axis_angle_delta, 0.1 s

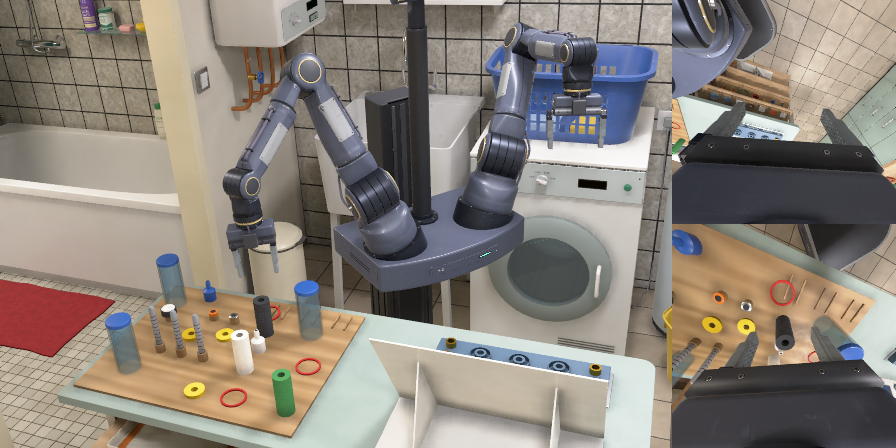R 44 -519 163, 10 1 -99, 42 91 5, 76. L 246 281 353, 17 -11 -98, 56 83 0, 110. Base. Camera 1595 -1024 1125, -80 37 -47, 46 89 -8

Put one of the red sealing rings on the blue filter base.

right position: -1.4 1.2 -4.8; rotation: 0.26 0.27 0.93 5.9
left position: 0.0 0.0 0.0
base: 0.0 0.0 0.0
